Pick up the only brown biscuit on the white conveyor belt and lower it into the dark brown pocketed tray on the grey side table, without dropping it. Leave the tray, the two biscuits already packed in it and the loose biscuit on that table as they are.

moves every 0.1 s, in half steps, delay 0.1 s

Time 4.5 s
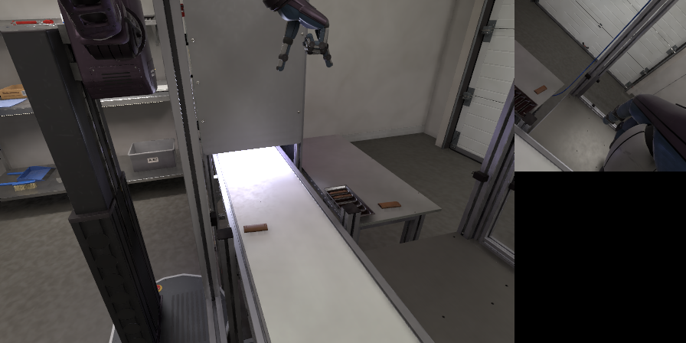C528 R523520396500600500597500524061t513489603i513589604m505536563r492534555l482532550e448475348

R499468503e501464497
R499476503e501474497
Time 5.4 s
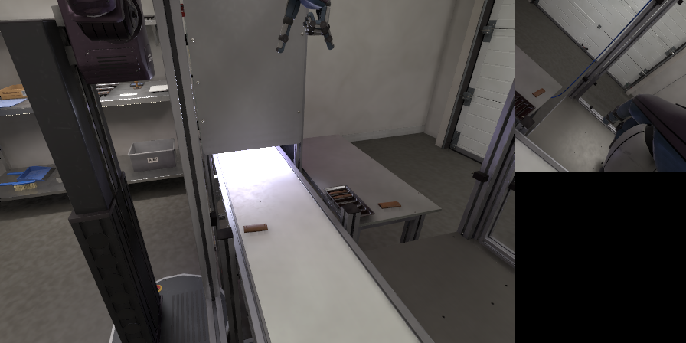C528 R523515395499600500597500524061t513489603i513589604m505536563r492534555l482532550e448469347

R464554466508502527500t500511495i500487492
R452570456508504533500t500513489i500487487e482562475
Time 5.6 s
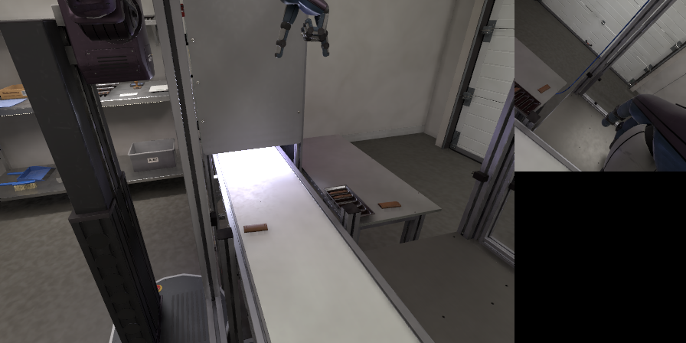C528 R520520393491600502597508523049t513497604i513580604m505536563r492534555l482532550e447475344

R446576456506506534500t500511489i500492491e474534482
R440578458506508534500t500508499i500494500m500500499r500500499l500501499e469498492
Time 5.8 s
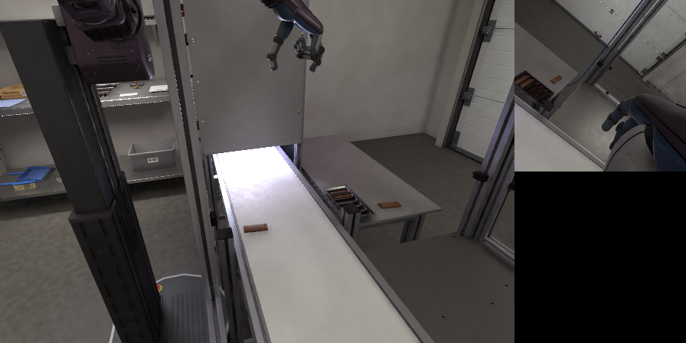C528 R514528387479598506596519522037t513505597i513571595m505536563r492534555l482532550e444480342

R436578459505510530500t500501498i500498498r500499500l500501500
R436578459506514528500t500504498i500497498r500499500
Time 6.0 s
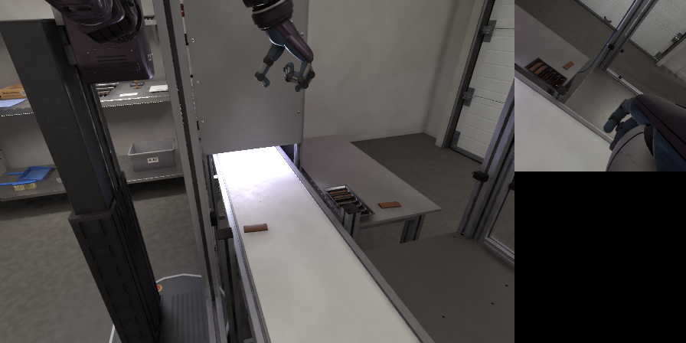C528 R508536383468594509593530520031t513509595i513569595m505536563r492534555l482533550e441477342

R434578460504516524500t501512495i502489495m500500498r500500498l500500499
R434578460504516522500t501521494i503482494m500500497l500500498
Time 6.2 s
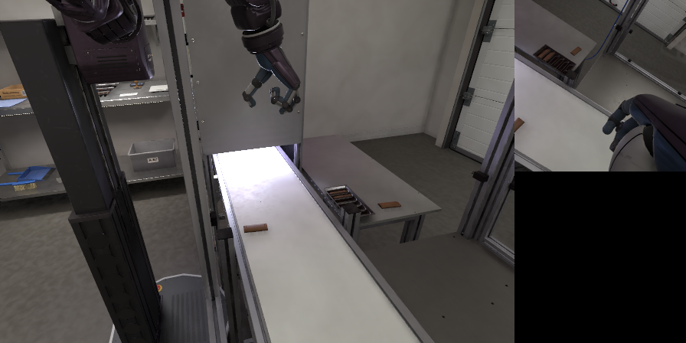C528 R501544378460591513591538515028t513511593i513567592m505536562r492533555l482533550e438475342

R433576462502516518500t500498498i500503500m500500501r500501500l500499500
R431576463502518516500l500500501
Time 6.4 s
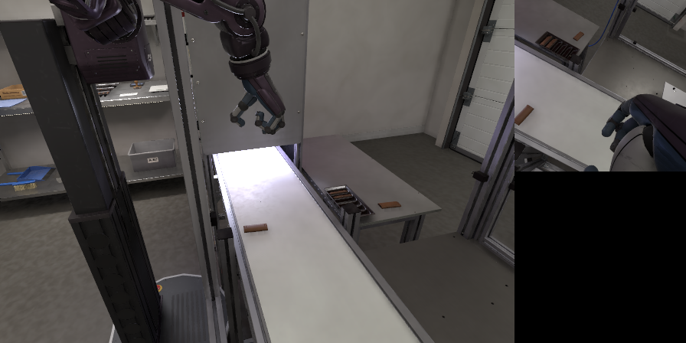C528 R493553374454587517589545511010t514523591i515555589m505536560r492534553l482533549e436474342

R426576467499520515500r500500502
R426574472498520513500
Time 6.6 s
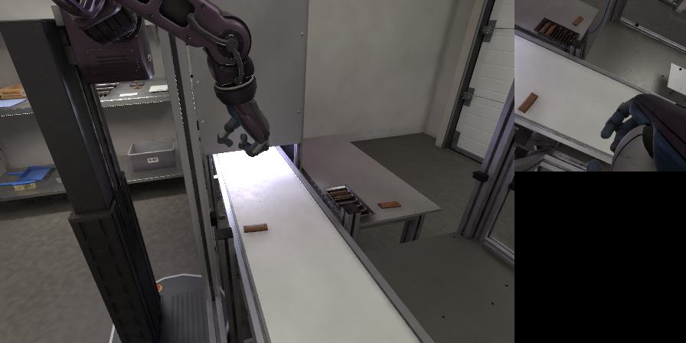C528 R486561370450584521587550505024t513514591i513565592m505536562r492534555l482533550e435473342

R427574473500518513500
R423574477500518513500t500499500
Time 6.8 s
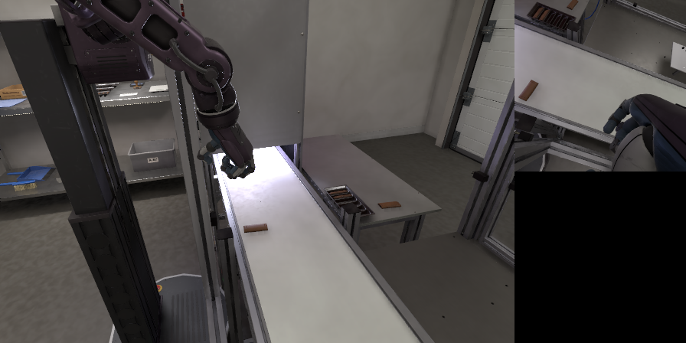C528 R478569367448582525584554499028t513511591i513568592m505536563r492534555l482533550e435473342

R422572479500516511500
R419574482498516511500
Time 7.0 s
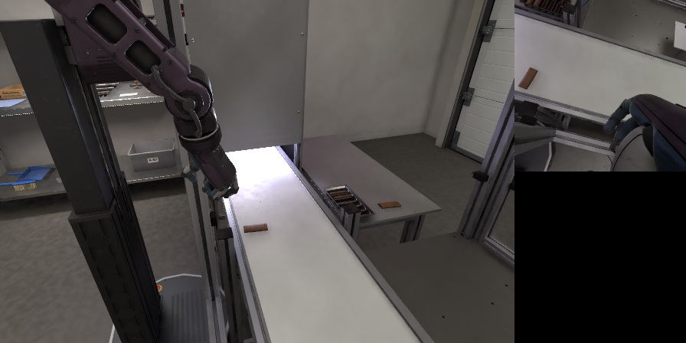C528 R469577364446579529582557494029t513511591i513568592m505536563r492534555l482533550e436475342

R419572487498514511500
R419570493498512513500
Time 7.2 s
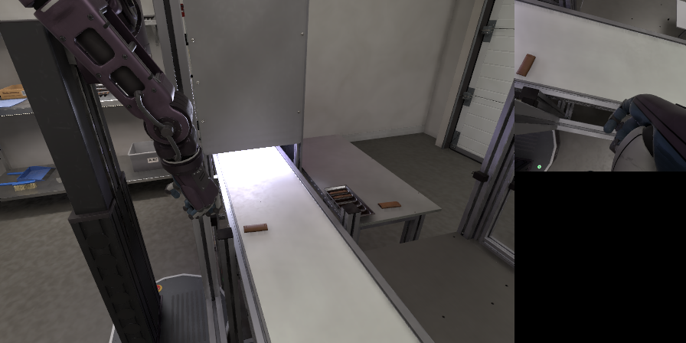C528 R461585362445577532579561489029t513511591i513568592m505536563r492534555l482533550e438478341

R418570502499510515500
R416570509500508517500
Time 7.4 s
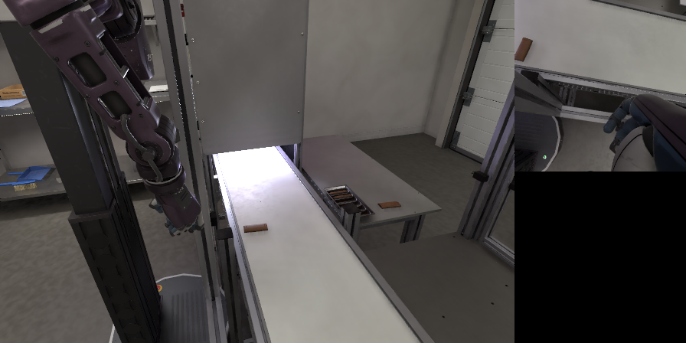C528 R452592362442574534575565486029t513511591i513568592m505536563r492534555l482533550e440483340

R418570519502506518500
R419570529502506518500
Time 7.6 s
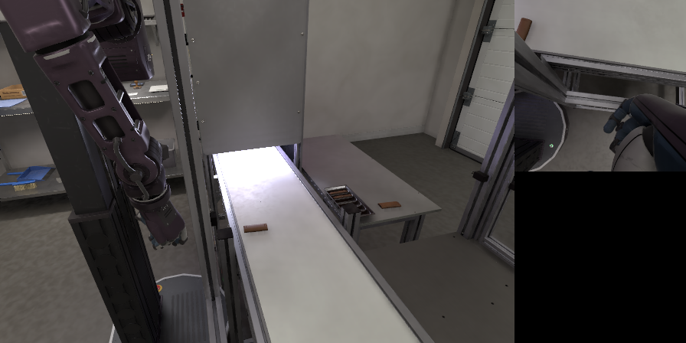C528 R443600363439570536570569484029t513511591i513568592m505536563r492534555l482533550e442490340

R428566541504506518500
R432566552506506517500
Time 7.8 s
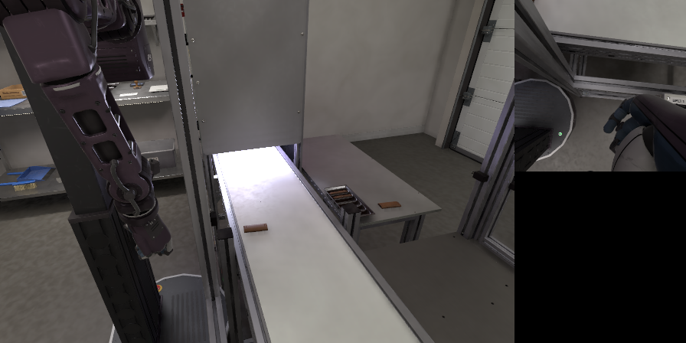C528 R434607366435565539565574484029t513511591i513568592m505536563r492534555l482533550e442498340

R440570562507508514500
R449570570509512512500
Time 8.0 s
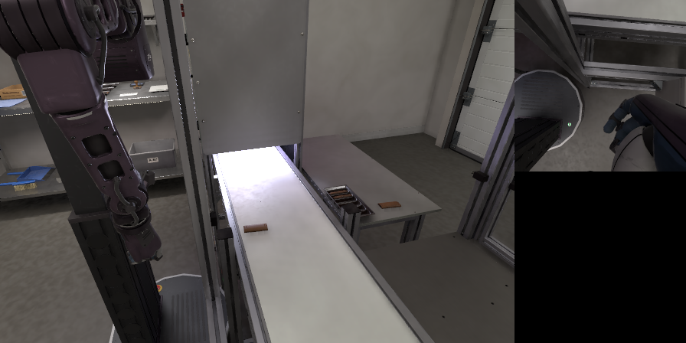C528 R427614372432560542560579484029t513511591i513568592m505536563r492534555l482533550e443507340

R459568574509518507500
R469566579508520504500
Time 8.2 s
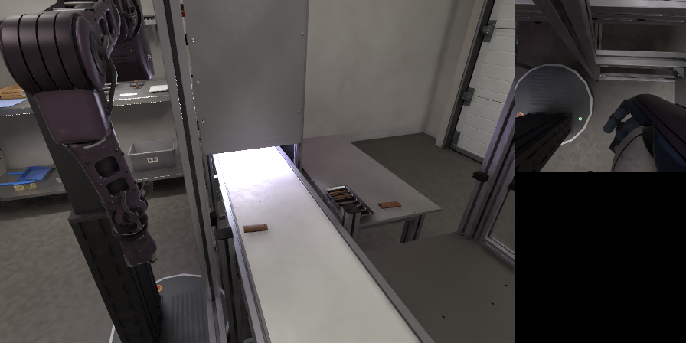C528 R422621379432556548556581484029t513511591i513568592m505536563r492534555l482533550e441517342

R483564587506524500500
R497558592505526496500
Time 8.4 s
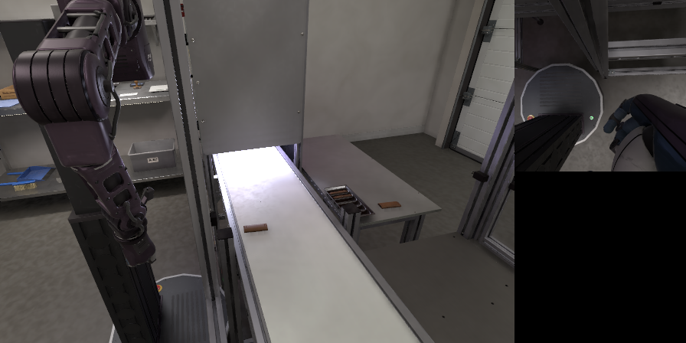C528 R419629388436553555554583483029t513511591i513568592m505536563r492534555l482533550e436527344

R511548596503528490500
R526538595499530485500
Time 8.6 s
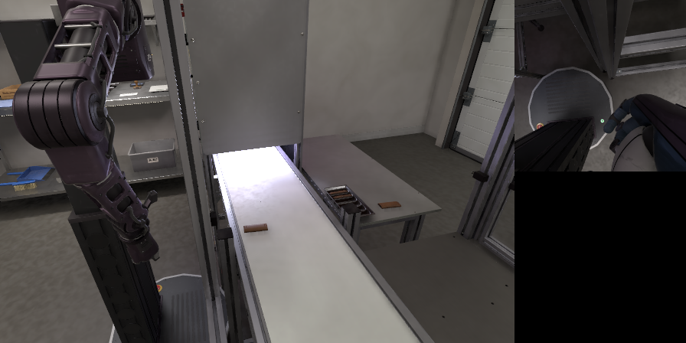C528 R419635399442553562553582479029t513511591i513568592m505536563r492534555l482533550e429535347

R540528592495530481500
R550518592490530478500
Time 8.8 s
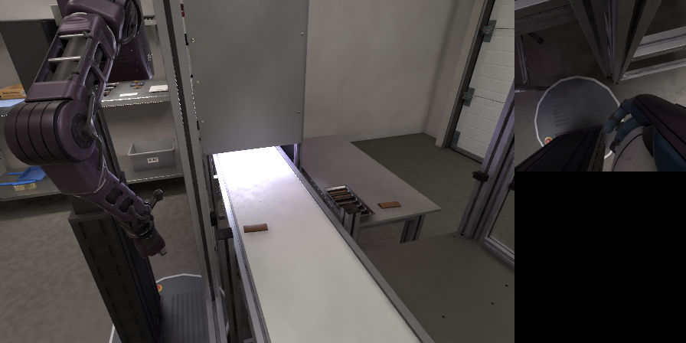C528 R423638409452556568555579473029t513510591i513568592m505536563r492534555l482533550e419541351

R559508587486530478500e415558560
R565502581481528477500
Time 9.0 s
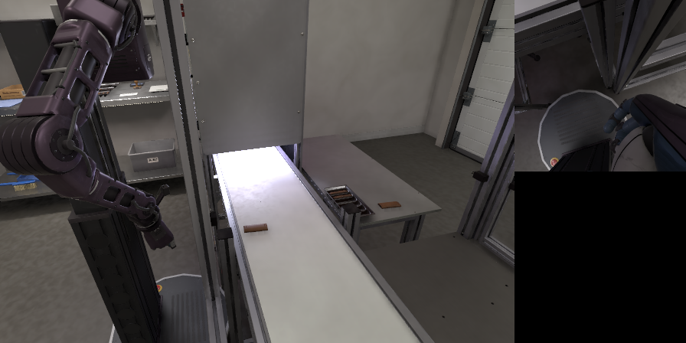C528 R428640418464562570558573464029t513510591i513568592m505536563r492534555l482533550e410547357

R571496574477526478500
R573494567476526481500
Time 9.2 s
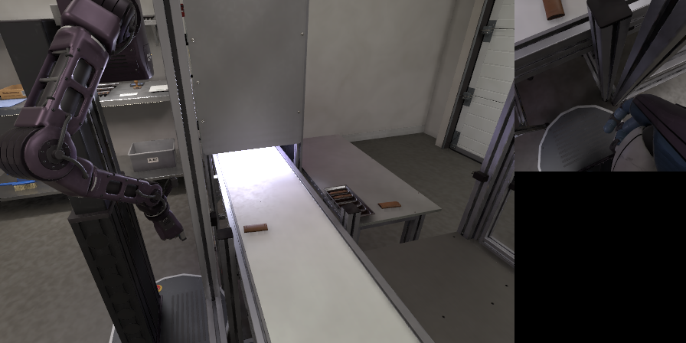C528 R436641426477570568559566453029t513510591i513568592m505536563r492534555l482533550e403554365

R573492561477526483500
R574492556475526484500e487554594
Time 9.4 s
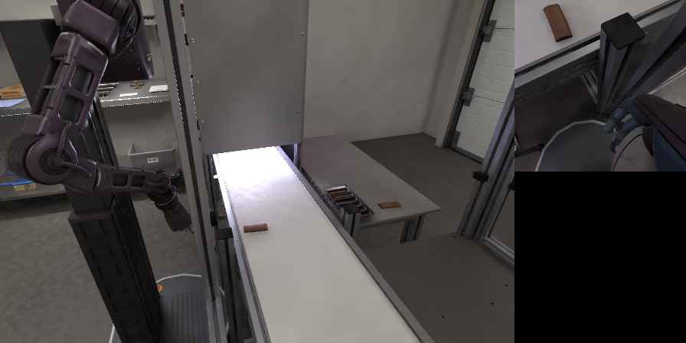C528 R443640432488576563558557442029t513510591i513568592m505536563r492534555l482533550e400559375

R573492550473524484500e504550592
R571494544472524487500e515546595
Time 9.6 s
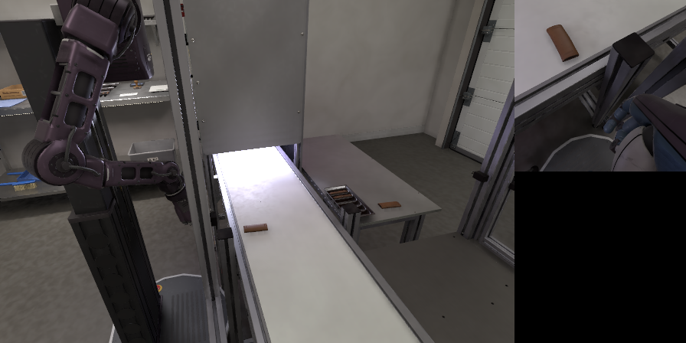C528 R451640437498582557554548432029t513510591i513568592m505536563r492534555l482533550e400565384

R572496534471526491500
R571498525472526493500
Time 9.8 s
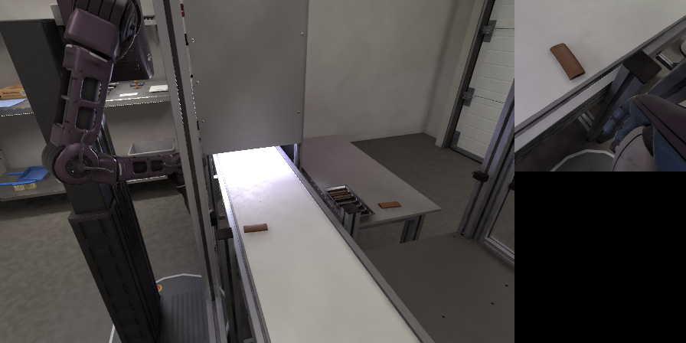C528 R459639441507588548550539422029t513510591i513568592m505536563r492534555l482533550e402569394

R569502515472526493500
R570506506472526493500
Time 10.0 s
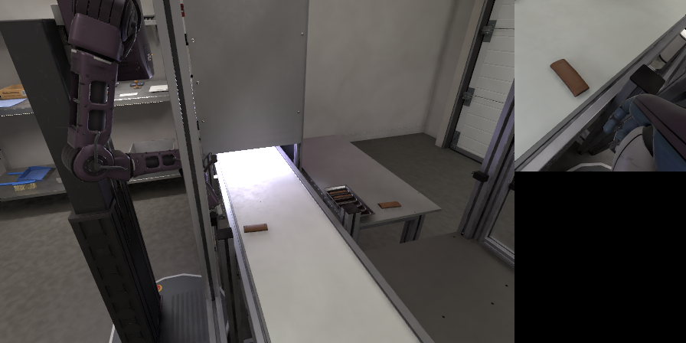C528 R466639442513592538543529414029t513510591i513568592m505536563r492534555l482533550e406572403

R568510494473526495500
R567512484473528497500e554512568
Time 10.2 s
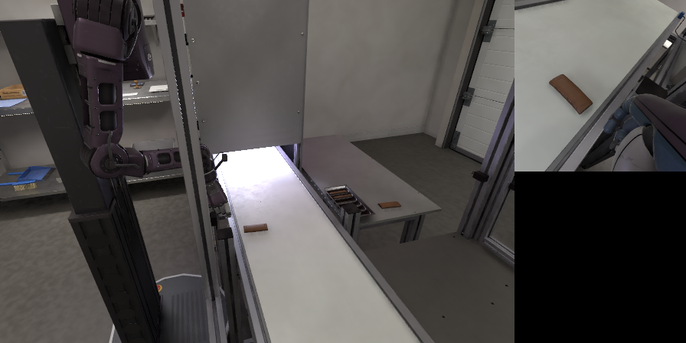C528 R474640442518595527534520408029t513510591i513568592m505536563r492534555l482533550e411574411

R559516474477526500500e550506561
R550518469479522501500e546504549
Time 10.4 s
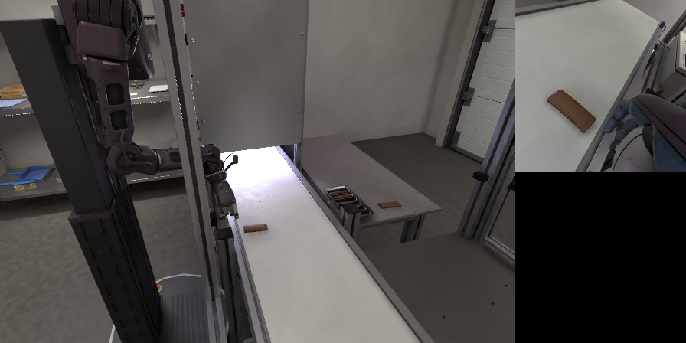C528 R481642439521596516525511404029t513510591i513568592m505536563r492534555l482533550e417575417

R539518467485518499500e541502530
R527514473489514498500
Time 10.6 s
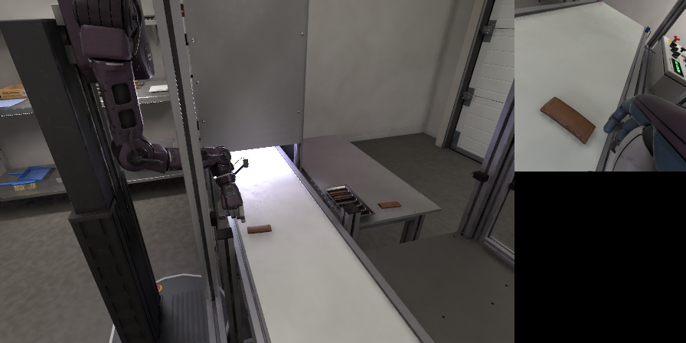C528 R486644435521597508517504402029t513510591i513568592m505536563r492534555l482533550e421575421

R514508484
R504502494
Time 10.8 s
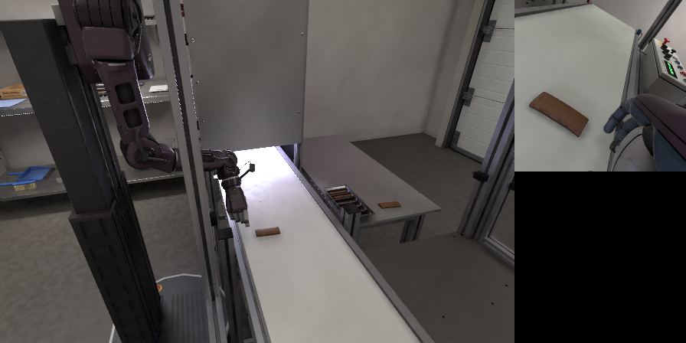C528 R488645432522597503513500401029t513510591i513568592m505536563r492534555l482533550e424575422

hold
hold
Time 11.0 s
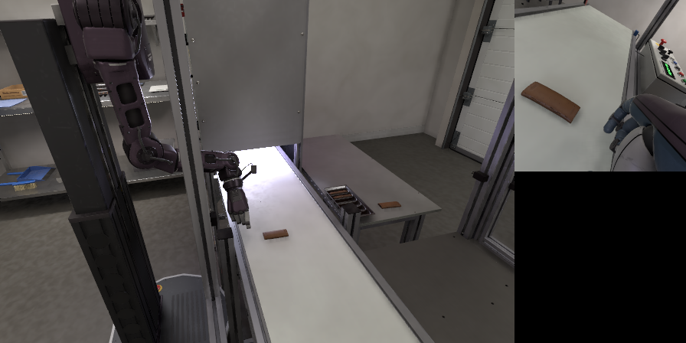C528 R489645432522597503513500401029t513510591i513568592m505536563r492534555l482533550e424575421

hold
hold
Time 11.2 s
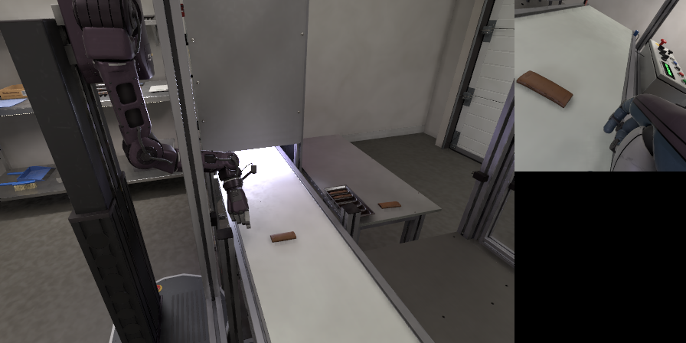C528 R489645432522597503513500401029t513510591i513568592m505536563r492534555l482533550e424575421

R518500496
R538498486500496500500
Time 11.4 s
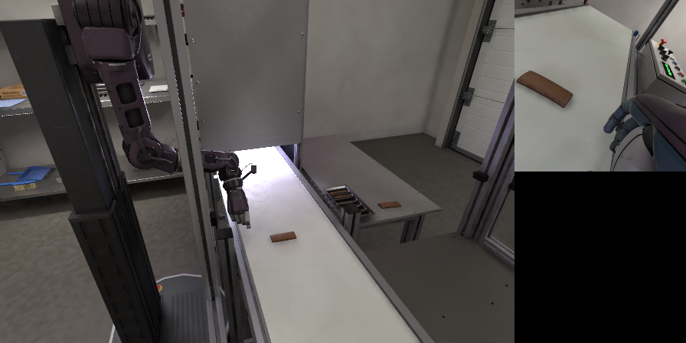C528 R490645432522597503513500401029t513510591i513568592m505536563r492534555l482533550e425575421

R553498477498494501500
R563500469498492501500
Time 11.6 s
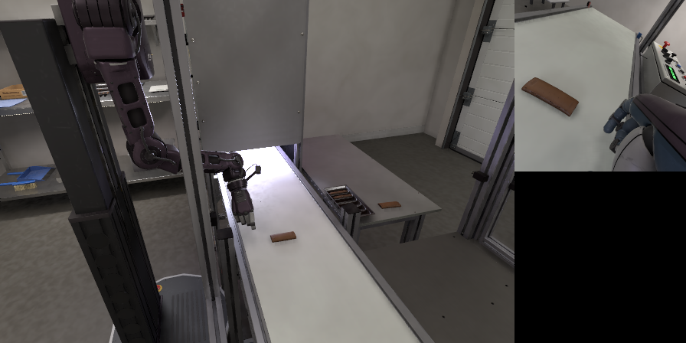C528 R495645429522597503515500401029t513510591i513568592m505536563r492534555l482533550e429575420

R564504464500492500500
R560506461500494500500
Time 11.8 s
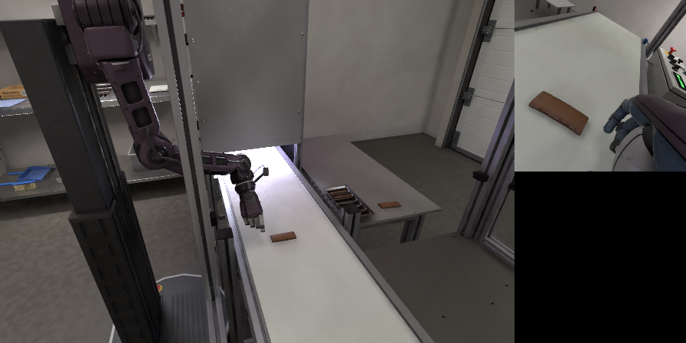C528 R503646425522597504518499402029t513510591i513568592m505536563r492534555l482533550e434575419

R545506467500494500500e541494477
R532504476e532494476
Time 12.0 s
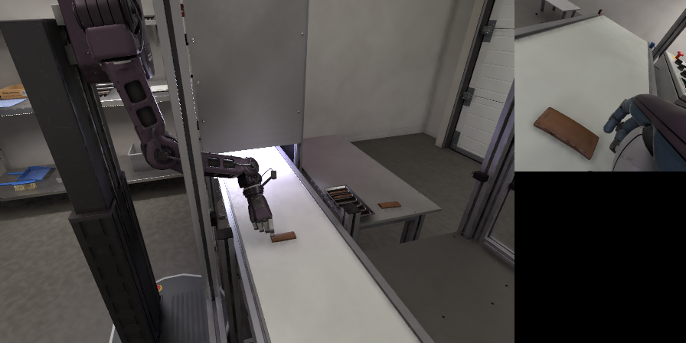C528 R508647421522598504520500402029t513510591i513568592m505536563r492534555l482533550e439574417

R515502488e517496483
hold
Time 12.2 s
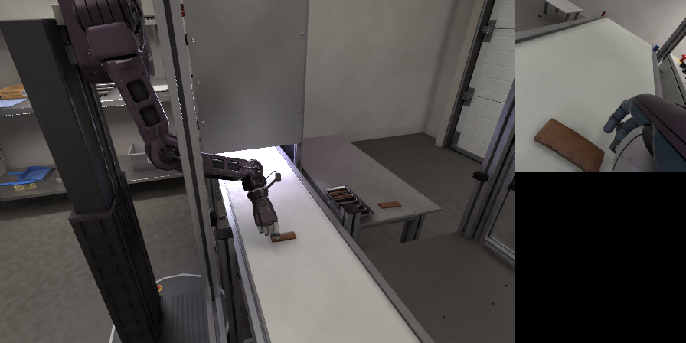C528 R510647420522598504521500402029t513510591i513568592m505536563r492534555l482533550e441573415

hold
hold
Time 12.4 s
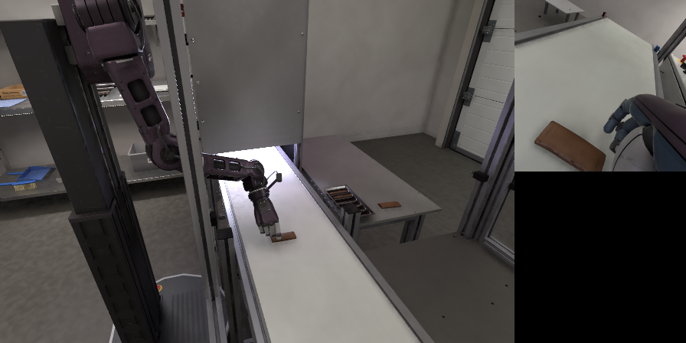C528 R510647420522597504521500402029t513510591i513568592m505536563r492534555l482533550e441573415

hold
hold
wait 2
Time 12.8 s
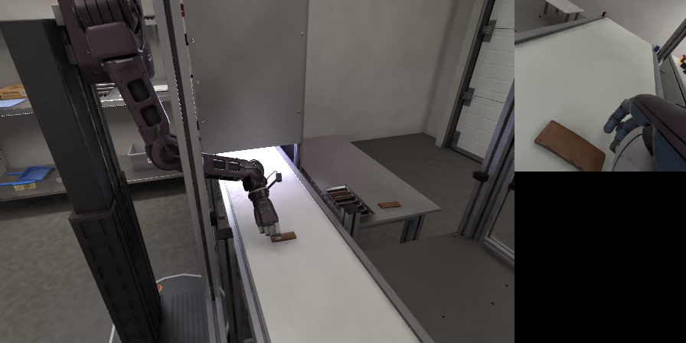C528 R510647420522597504521500402029t513510591i513568592m505536563r492534555l482533550e441573415

hold
R500510500500498500500
R502522499
R502524499502498499500
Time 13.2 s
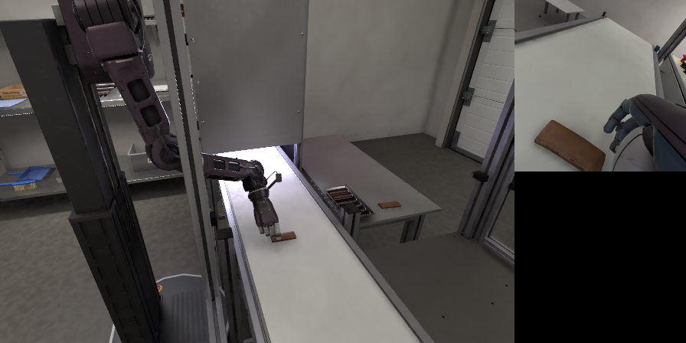C528 R510648419522597504522500402029t513510591i513568592m505536563r492534555l482533550e442573415

R501520502
R501514502
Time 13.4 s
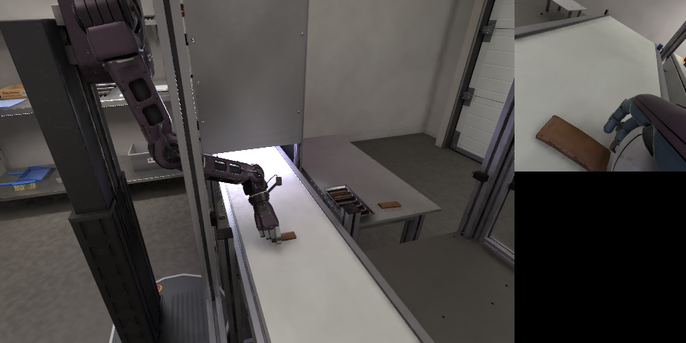C528 R510651419522597505522500402029t513510591i513568592m505536563r492534555l482533550e443573416

R501510502
hold
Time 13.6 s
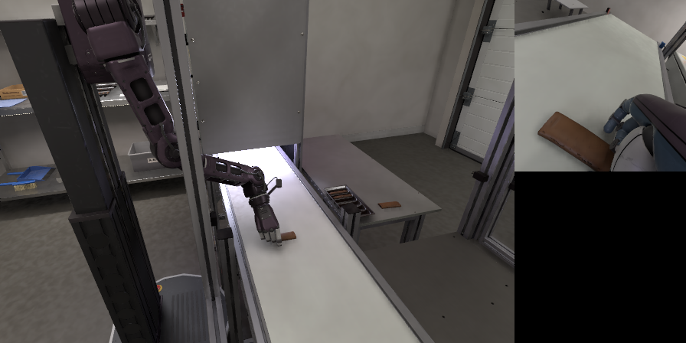C528 R510653419522597505522500402029t513510591i513568592m505536563r492534555l482533550e444573416

hold
Rt500504500i500495500
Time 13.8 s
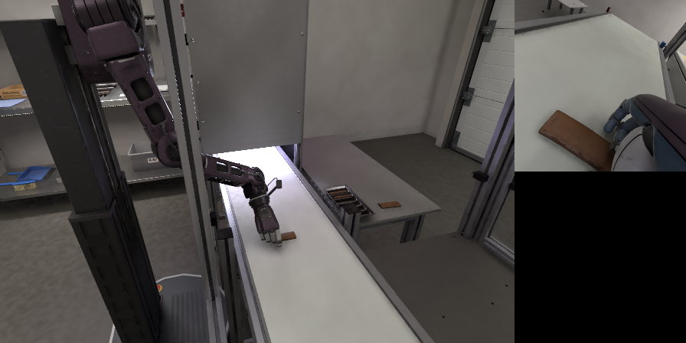C528 R510653419522597506522501402029t513511591i513568592m505536563r492534555l482533550e444573416

Rt500506500
R498502501t501506500
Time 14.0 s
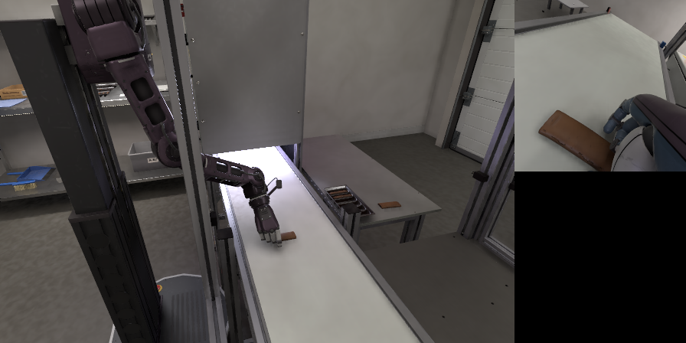C528 R510653419522597506522501402025t513513591i513565592m505536563r492534555l482533550e444573416

Ri501495500
Ri501495500
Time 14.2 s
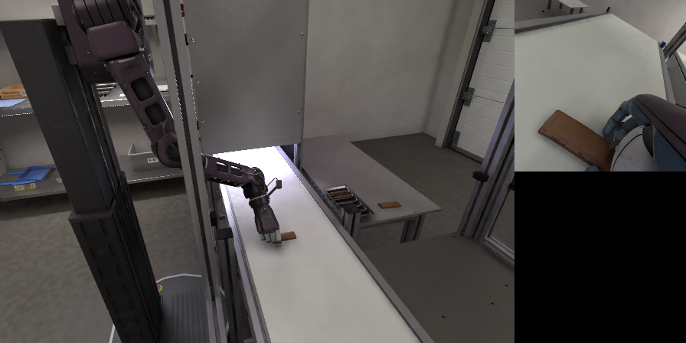C528 R510653419522597505522501402021t514516591i513563592m505536563r492534555l482533550e444573416

Ri501495500
Rt499496500i500495500
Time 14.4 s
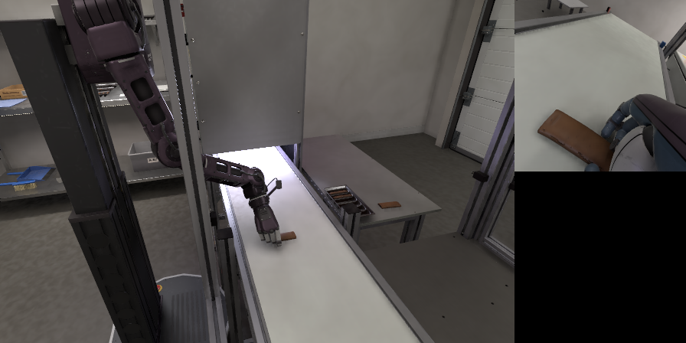C528 R510653419522597505522501402019t514516591i514559592m505536563r492534555l482533550e444573416

Ri500495500
Ri500495500
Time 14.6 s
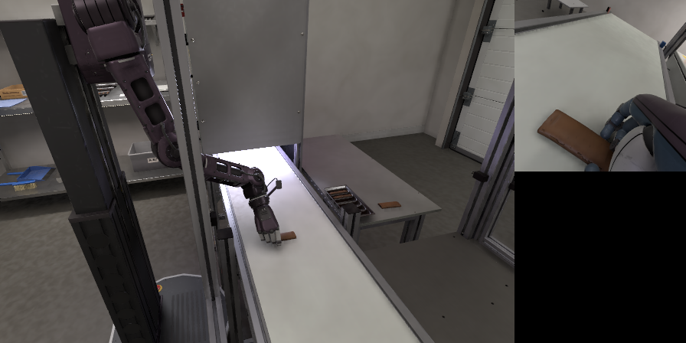C528 R510653419522597505522501402019t514515590i514557592m505536563r492534555l482533550e444573416

Ri501495500
Ri501495500
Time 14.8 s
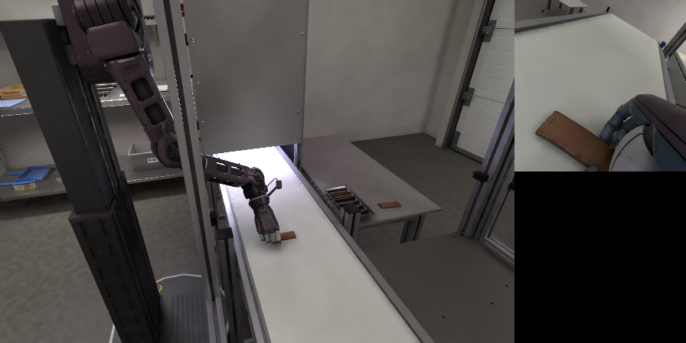C528 R510653419522597506522501402019t513514591i515554592m505536563r492534555l482533550e444573416

Rt500502500i500499499m500500499
Rt500506499i500497498m500500498r500500498l501500498
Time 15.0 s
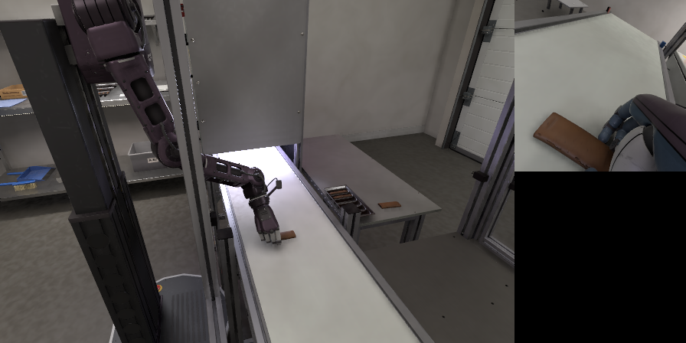C528 R510653419522597506522501402019t513513591i515553592m505536563r492534555l482533550e444573416

Ri500498498m500500497
Rt500505499i500496499m500500497r500500497
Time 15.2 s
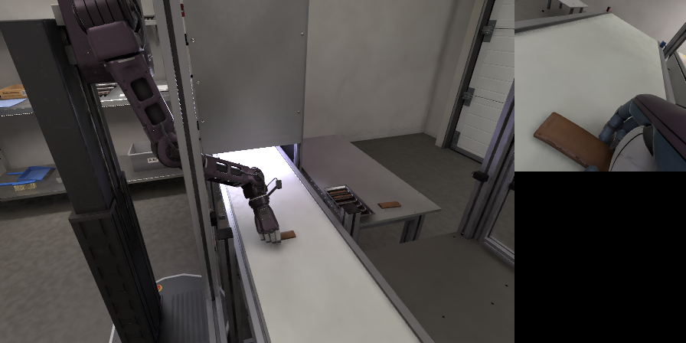C528 R510653419522597506522501402017t514516591i515554591m505536561r492534554l482533549e444573416

Rt500503499i501495499m500500497l500500498
R501502502m500500497r500500498l500500498
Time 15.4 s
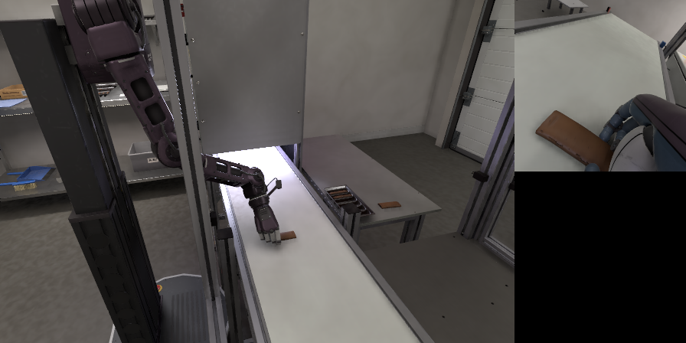C528 R510653419522597505522501402016t514517591i515554592m505536559r492534553l482533548e444573416

Rr500500498
Rm500500497r500500498l500500498
hold
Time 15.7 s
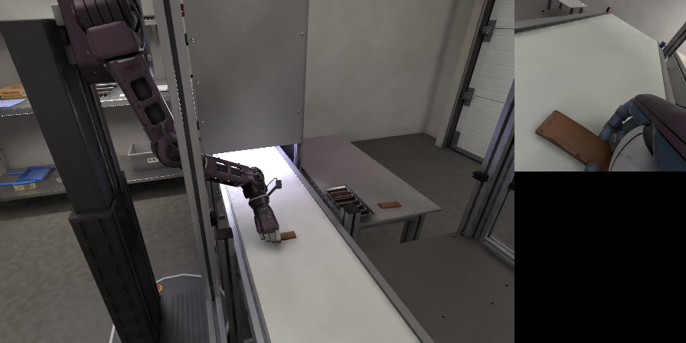C528 R510653419522597505522500402016t514517591i515554592m505536556r492533551l482533546e444573416

Rr500501498l500501498
hold
R501500502m500501499
R501494502
